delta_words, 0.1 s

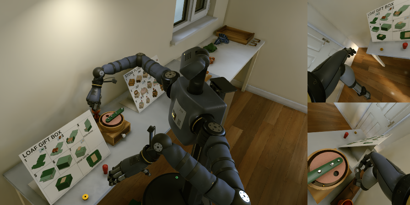R -281 964 1153, -1 100 1, -17 1 -99, 10, tips 17 29 107, 18 63 108, 6 45 65, -10 41 57, -22 41 52. L -37 816 574, 0 100 0, 99 0 16, 96, tips 15 28 114, 21 -121 114, 4 -122 115, -13 -122 112, -29 -118 91. Base. Camera 1954, 4 61 79, 100 -7 0

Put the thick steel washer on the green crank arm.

R right 31 down 6 near 2 ccw 18 tipright 1 close 10t500502498i501494498m500500500r500500500l500500500 L right 0t500500500i500500500m500500500r500500500l500500501 B500500500
